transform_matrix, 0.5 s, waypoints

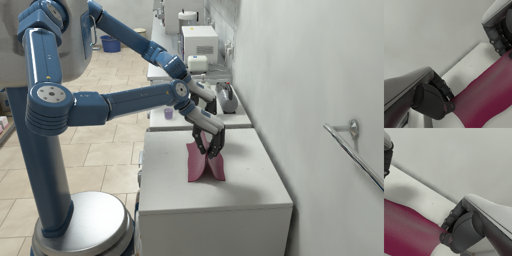R 674 -429 139, 3 -1 -100, 99 -14 3, 4, tips 22 42 176, 30 67 177, 5 68 178, -18 70 173, -39 73 155. L 677 -181 141, 2 -1 -100, -99 14 -2, 3, tips 21 -51 177, 30 -75 178, 6 -75 179, -17 -70 173, -39 -73 155. Camera 511 -1548 828, 7 88 -47, 100 -8 0
right matrix: 0.140 0.990 0.026 0.674 0.990 -0.140 -0.010 -0.429 -0.006 0.027 -1.000 0.139; gripper: 0.004; thumb: 0.022 0.042 0.176; index: 0.030 0.067 0.177; middle: 0.005 0.068 0.178; ring: -0.018 0.070 0.173; little: -0.039 0.073 0.155
left matrix: -0.144 -0.989 0.017 0.677 -0.989 0.144 -0.013 -0.181 0.011 -0.019 -1.000 0.141; gripper: 0.003; thumb: 0.021 -0.051 0.177; index: 0.030 -0.075 0.178; middle: 0.006 -0.075 0.179; ring: -0.017 -0.070 0.173; little: -0.039 -0.073 0.155

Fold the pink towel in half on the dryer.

right matrix: 0.137 0.990 0.025 0.708 0.990 -0.137 -0.012 -0.431 -0.009 0.026 -1.000 0.195; gripper: 0.000; thumb: 0.022 0.051 0.174; index: 0.029 0.064 0.176; middle: 0.006 0.066 0.177; ring: -0.018 0.071 0.173; little: -0.039 0.074 0.155
left matrix: -0.136 -0.991 0.021 0.711 -0.991 0.136 -0.007 -0.178 0.004 -0.022 -1.000 0.195; gripper: 0.000; thumb: 0.023 -0.064 0.174; index: 0.030 -0.068 0.176; middle: 0.006 -0.071 0.177
